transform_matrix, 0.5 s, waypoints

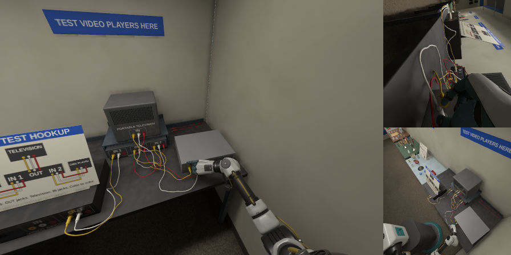R 538 -249 54, 71 12 -69, 5 97 22, 6, tips 16 33 125, 21 64 126, 6 43 74, -10 40 66, -29 106 101. Base. Head -21 32. Camera 87 -37 688, 77 -31 -56, -37 -93 1
matrix: -0.699 0.046 0.714 0.538 0.191 0.974 0.125 -0.249 -0.689 0.223 -0.689 0.054; gripper: 0.006; thumb: 0.016 0.033 0.125; index: 0.021 0.064 0.126; middle: 0.006 0.043 0.074; ring: -0.010 0.040 0.066; little: -0.029 0.106 0.101
base: 0.000 0.000 0.000
head: -0.374 0.565

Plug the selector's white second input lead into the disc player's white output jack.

matrix: -0.797 0.064 0.600 0.539 0.220 0.957 0.190 -0.250 -0.562 0.284 -0.777 0.054; gripper: 0.005; index: 0.020 0.063 0.126; middle: 0.006 0.043 0.073; ring: -0.010 0.040 0.065; little: -0.029 0.108 0.100
head: -0.377 0.567
